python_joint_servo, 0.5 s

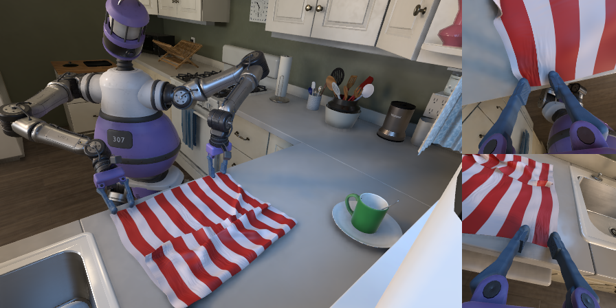R joints 84 -1 -100 84 27 -40 -109, 545 212 934, 60 65 -47, 74 -68 0, 35. L joints 19 120 -34 130 106 -63 67, 288 460 931, 0 0 -100, 71 -71 0, 34. Torso joints 189. Camera 1100 587 1471, -87 -9 -49, -14 99 7
right.servo_j([1.473, -0.016, -1.743, 1.464, 0.476, -0.699, -1.896])
right.gripper.move(0.035)
left.servo_j([0.333, 2.100, -0.599, 2.268, 1.846, -1.099, 1.175])
left.gripper.move(0.034)
torso.move(0.189)

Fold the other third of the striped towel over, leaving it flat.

right.servo_j([1.465, -0.033, -1.745, 1.456, 0.473, -0.710, -1.890])
right.gripper.move(0.016)
left.servo_j([0.305, 2.075, -0.566, 2.261, 1.834, -1.111, 1.199])
left.gripper.move(0.015)
